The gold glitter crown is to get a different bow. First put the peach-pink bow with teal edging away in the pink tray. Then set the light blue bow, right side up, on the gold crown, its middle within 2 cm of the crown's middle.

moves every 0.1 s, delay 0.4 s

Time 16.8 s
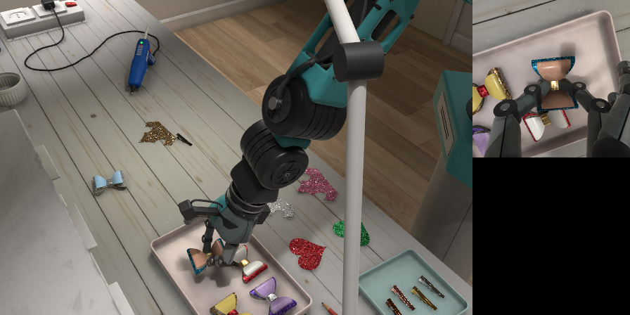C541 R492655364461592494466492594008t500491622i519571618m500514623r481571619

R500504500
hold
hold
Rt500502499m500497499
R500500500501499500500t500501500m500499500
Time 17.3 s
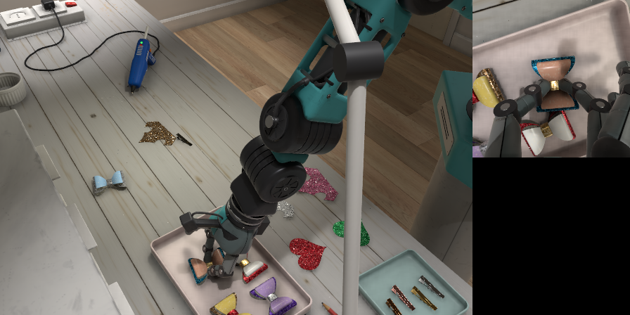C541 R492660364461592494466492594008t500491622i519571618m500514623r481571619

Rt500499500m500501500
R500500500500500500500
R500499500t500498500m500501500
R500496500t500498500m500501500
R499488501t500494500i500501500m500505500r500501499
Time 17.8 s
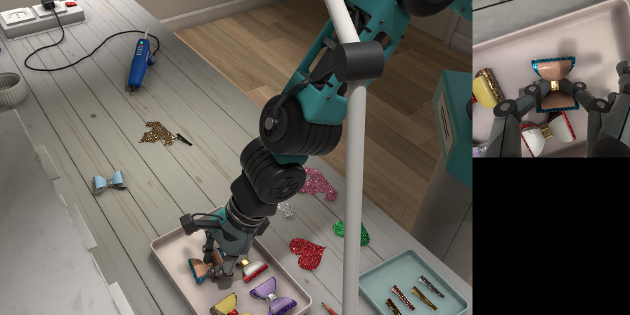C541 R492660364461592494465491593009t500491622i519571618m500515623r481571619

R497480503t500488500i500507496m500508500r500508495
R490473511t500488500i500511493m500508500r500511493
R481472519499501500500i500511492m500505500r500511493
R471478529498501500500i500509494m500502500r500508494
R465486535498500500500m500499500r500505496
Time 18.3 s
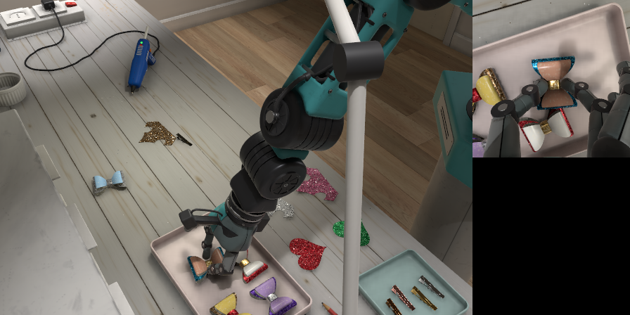C541 R491656365460592494466491594018t500486622i519573618m500519623r481573618

R462492539498500500500i500503498
R461496539498501501500i500501499r500502498
R461500539497501501500
R462502539
R462504540498501501500i500502498
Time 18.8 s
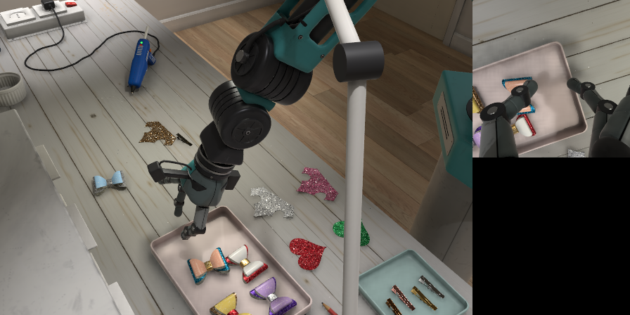C541 R476646380460591492467494594031t500477622i519585609m500523623r481585610

R462506539497501501500
R463508538
R465509535498500501500
R470511530i500503497
R475512526499501501500
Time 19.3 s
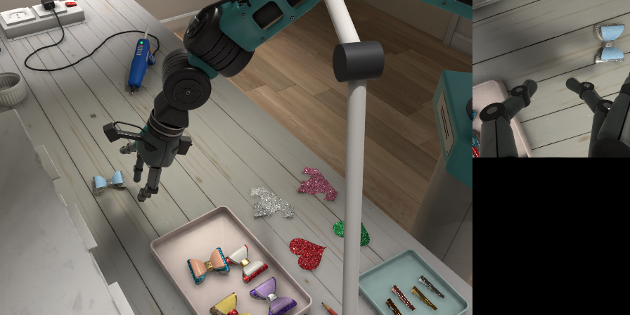C541 R455647400459591489468498595031t500477622i519584611m500523623r481586608

R482514518
R488515513499500501500
R494510505
hold
hold
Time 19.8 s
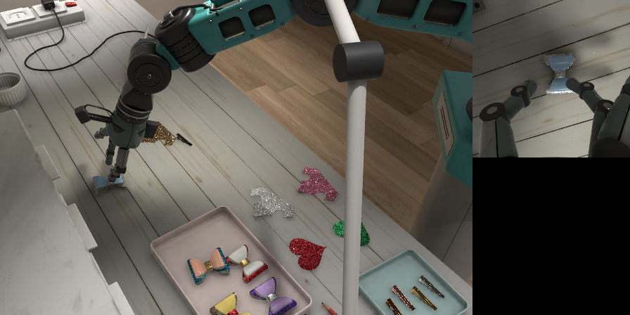C541 R440653415459590487469500595031t500477622i519584610m500523623r481586608

hold
R500505500
R500510500
R500513499
R500512499500499500500
R501511500
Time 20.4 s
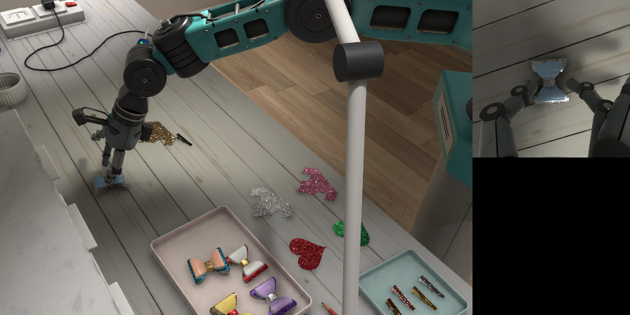C541 R439656416458590486469500595031t500477622i519584610m500523623r481586608

R500508501
R500504500
hold
hold
Rt500502500i500502498m500498500
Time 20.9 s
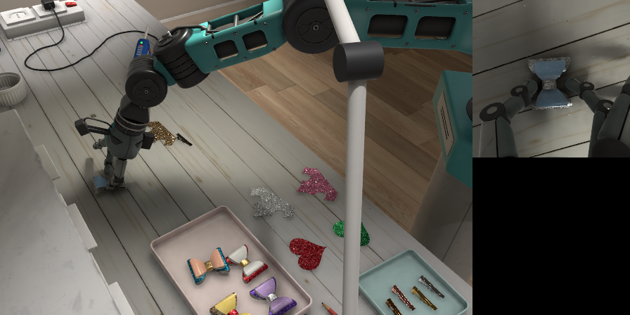C541 R439662416458590486468500595031t500477622i519584610m500523623r481586608

R500501500500501500500t500505500m500494500
hold
R500501500500501500500t500505500m500494500
R500501500500501500500t500505500m500494500
Rt500505500m500494500
R500501500501501500500t500505500m500494500
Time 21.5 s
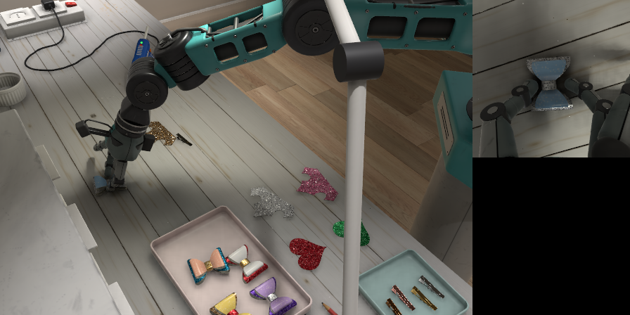C541 R439662416458590486469500595024t500480622i519584611m500518623r481586608

Rt500505500m500494500
R500501500500501500500t500505500m500494500
Rt500502499m500497498
Rt500506498i500501499m500491496r500499501
Rt500509496i500498501m500486493r500497503
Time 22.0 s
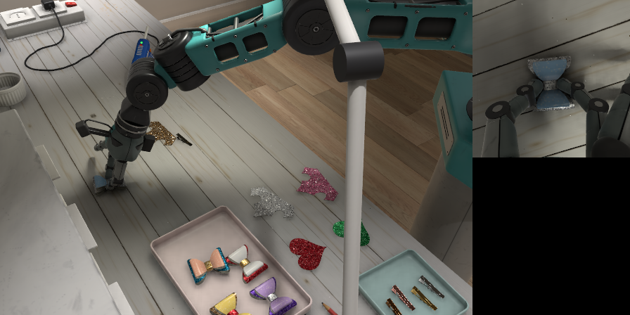C541 R439662416458590487470500595014t500483622i519584611m500512624r481586608

R500500501t500511496i500495504m500485493r500495504
R500494502t500511496i500495504r500495504
R501486504500502500500t500509497i500496503m500488495r500495504
R504479508500508500500t500505498m500493497r500495504
R508478514500514500500m500494498r500494504
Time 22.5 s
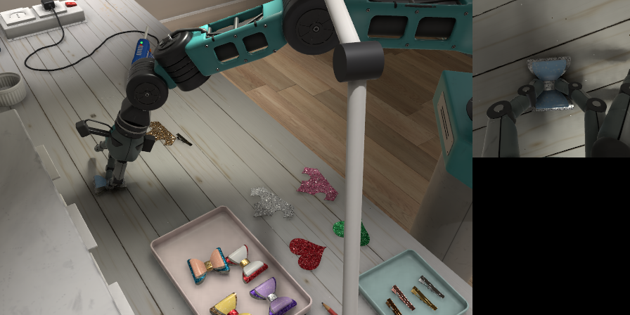C541 R439662416458590487471500596010t500485622i519580614m500509623r481584610

R509480518500517500500i500501499r500494504
R510485520500518499500i500502498r500494504
R510490520500518499500t500504499i500503498
R510492520500518499500
R510494520500518499500
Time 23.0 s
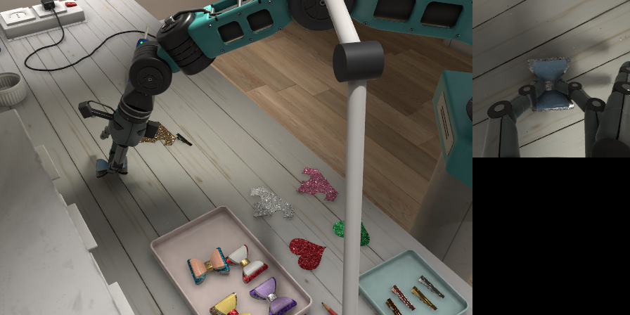C541 R441653422456590494488501599009t500486621i519575617m500510623r481576616

R510495520500518500500
R510497520501518500500
R510498520501518499500
R510499520500518499500
R510500521500518500500
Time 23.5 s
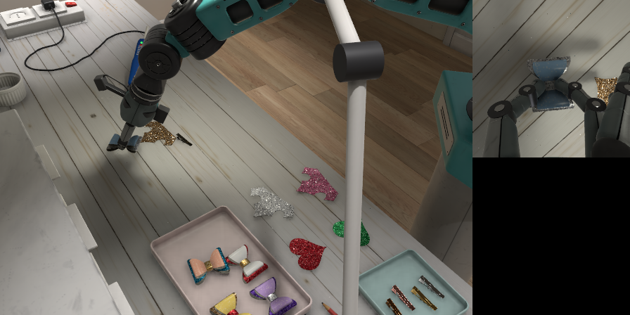C541 R447649433457590508521501598009t500486622i519578616m500510623r481572619

R510502522500518500500
R511503523500518499500
R511506523500518499500
R511508522500517499500
R508512517500512500500
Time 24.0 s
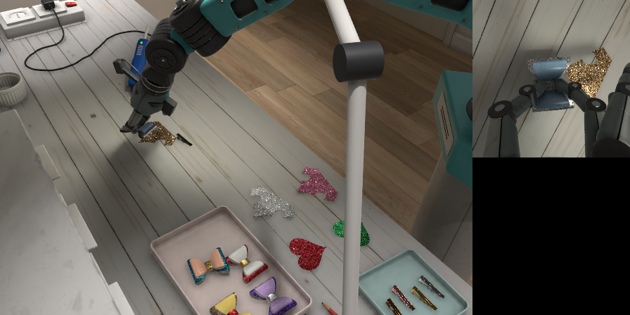C541 R452648444463590521551501586009t500486622i519578615m500510623r481572619

R505513512500508500500
R503509506
hold
hold
hold
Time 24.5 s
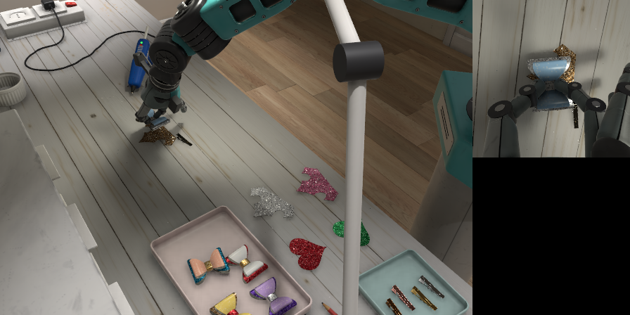C541 R457653454470591530571501570009t500486622i519578615m500510623r481572619

R499505500
R499511499
R500514499
R500514499
R500512500
R500509500
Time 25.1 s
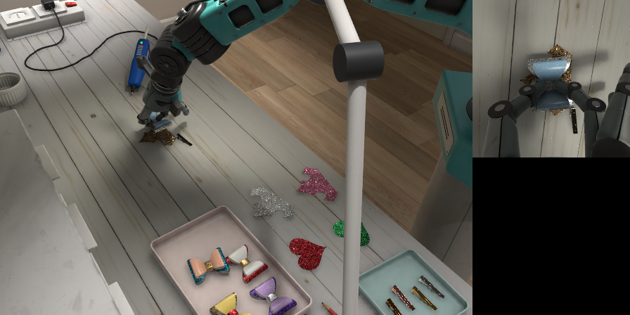C541 R457656455471591530572500569009t500486622i519578615m500509623r481572619

hold
hold
hold
Rt500502499m500497499
Rt500499500m500500501
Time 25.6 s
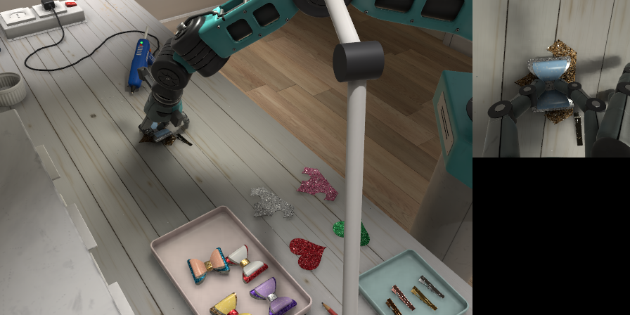C541 R457661455471591530572500569009t500486622i519578615m500509623r481572619

Rm500501500
Rt500499500
R500499500t500499500m500501499
R500496500t500498500m500502500
R501488499t500495500m500505500r500501499
R502479497t500492500i500504497m500510500r500507495
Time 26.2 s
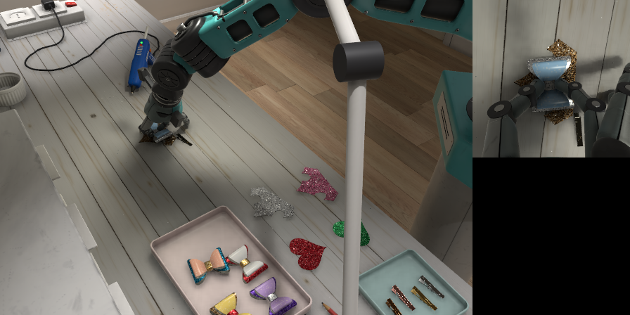C541 R457661455471591530572500569011t500485622i519578615m500510624r481572619

R507469492t500489500i500505496m500512500r500511493
R514465486t500488500m500513500r500510493
R519468480t500487500i500504497m500513500r500508494
R521476478t500487500i500503497m500513500r500505496
R520484480t500486500i500503497m500513500
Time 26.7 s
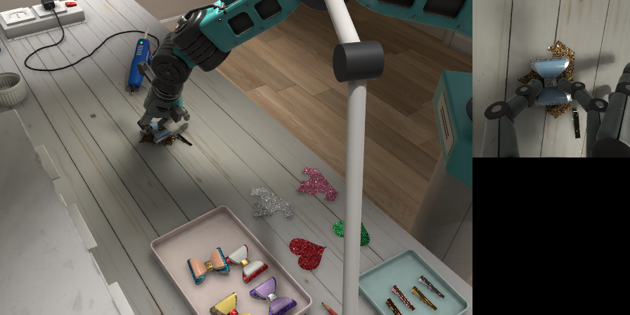C541 R458655454470591530572500569022t500480622i519579614m500517623r481575617

R516489483t500486500i500503497m500513500r500502498
R509495490t500486500i500503497m500513500
Rt500486500m500512500
Rt500488500m500512500
R500500500t500486499m500512499r500502498
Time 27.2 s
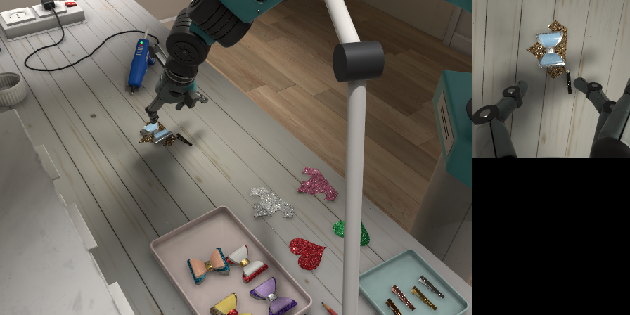C541 R468642444470591530572501569057t500463622i519583611m500535623r481586609

Rt500488500m500512500r500502498
Rt500490500m500512500
Rm500508500r500502498
Rt500496500r500502498
Rr500502498
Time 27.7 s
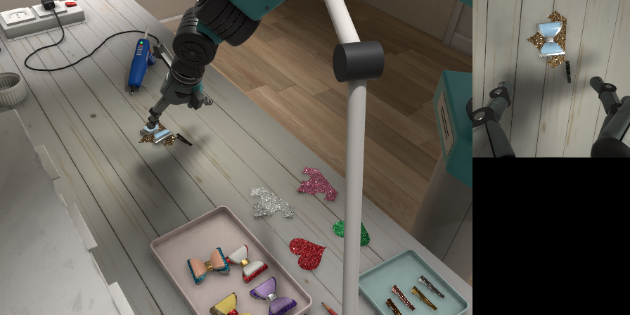C541 R469641442471591530572500569093t500445622i519586608m500553623r481583612

Rr500502498
hold
hold
hold
hold
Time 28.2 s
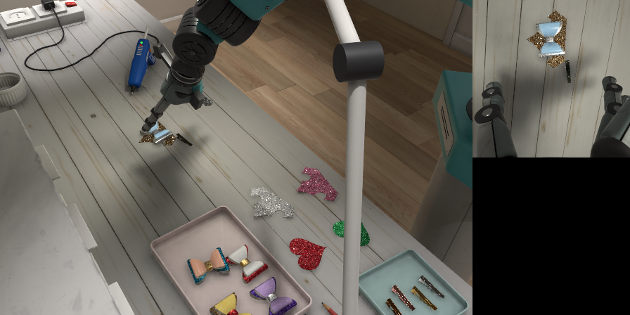C541 R469641442471591530572500569106t500436622i519586608m500563623r481581613

hold
hold
hold
hold
hold
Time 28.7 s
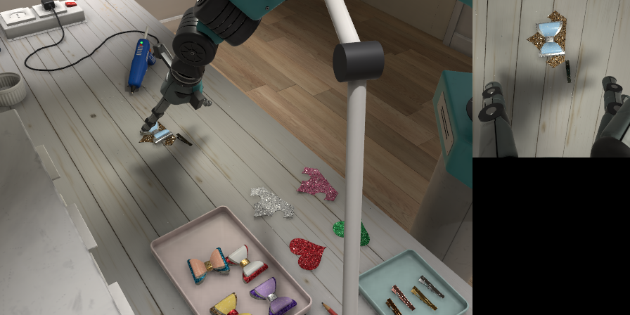C541 R469641442471591530572500569106t500436622i519586608m500563623r481580614

hold
hold
hold
hold
hold
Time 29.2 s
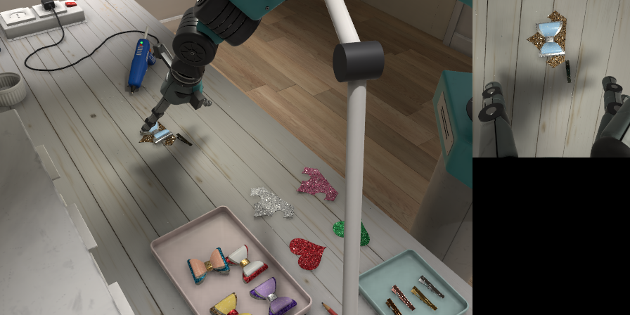C541 R469641442471591530572500569106t500436622i519586608m500563623r481580614

done
